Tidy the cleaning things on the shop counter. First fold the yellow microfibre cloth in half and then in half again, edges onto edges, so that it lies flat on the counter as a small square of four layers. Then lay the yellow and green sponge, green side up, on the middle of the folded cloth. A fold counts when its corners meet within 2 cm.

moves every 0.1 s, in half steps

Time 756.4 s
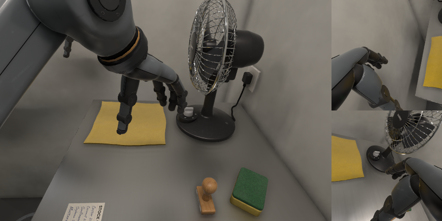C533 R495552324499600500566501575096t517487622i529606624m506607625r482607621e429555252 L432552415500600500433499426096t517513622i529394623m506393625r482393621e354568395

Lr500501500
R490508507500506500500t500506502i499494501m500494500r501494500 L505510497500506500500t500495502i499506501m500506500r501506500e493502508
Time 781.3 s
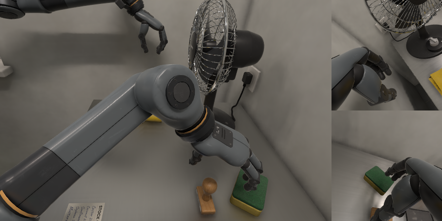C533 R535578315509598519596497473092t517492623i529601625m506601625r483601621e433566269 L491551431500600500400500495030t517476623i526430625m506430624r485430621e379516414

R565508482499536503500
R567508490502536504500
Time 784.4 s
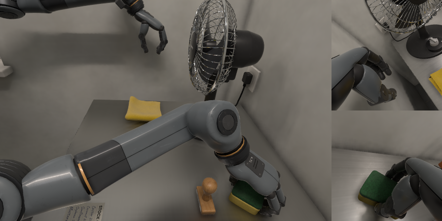C533 R555596315511598517585499447051t517515624i527582625m506584625r484581621e445564286 L491551431500600500400500495030t517476623i526430625m506430624r485430621e379516414

R495442496t500509499i499493499m500495499r501494500
R494428492t500509499i499493499m500495499
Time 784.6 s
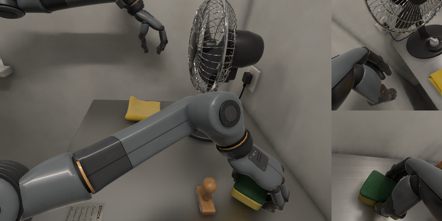C533 R555590315512598517585499447048t517516623i527580625m506581624r485579621e446562284 L491551431500600500400500495030t517476623i526430625m506430624r485430621e379516414

R492430488r500495500
R494454492t500506500i500496500m500497500
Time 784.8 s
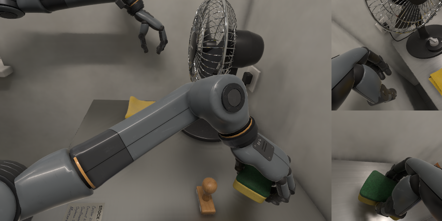C533 R554584314512598517585499447046t517516623i526578625m506580624r485578621e447561283 L491551430500600500400500495030t517476623i526430625m506430624r485430621e379516414

Rt500504500i500498500r500496500
Rt500503500r500496500
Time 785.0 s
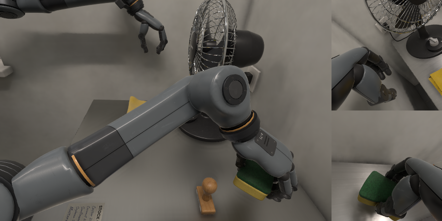C533 R553580313512598517585499447046t517516624i526578625m506579624r485576621e447560283 L491551430500600500400500495030t517476623i526430625m506430624r485430621e379516414

L500500500
R495498503t500503500i500499500m500499500
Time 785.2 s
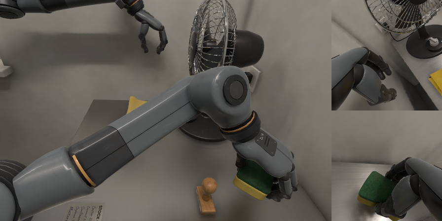C533 R554580313511598517585500447047t517514624i526578625m506579624r485575622e447560283 L491552430500600500400500495030t517476623i526430625m506430624r485430621e379516414

R465490520
R435484540500498500500t500503500
